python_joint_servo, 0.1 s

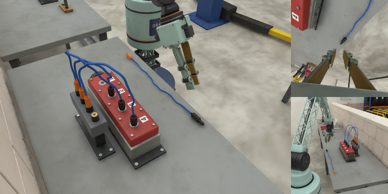R joints 29 38 113 83 19 46, 822 -313 192, 53 8 -85, -41 90 -17, 32. Torso joints 155. Camera 1327 -846 798, -61 38 -70, 53 85 0
arm.servo_j([0.508, 0.663, 1.973, 1.445, 0.339, 0.800])
arm.gripper.move(0.032)
torso.move(0.155)

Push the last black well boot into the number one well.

arm.servo_j([0.504, 0.703, 2.009, 1.788, 0.358, 0.568])
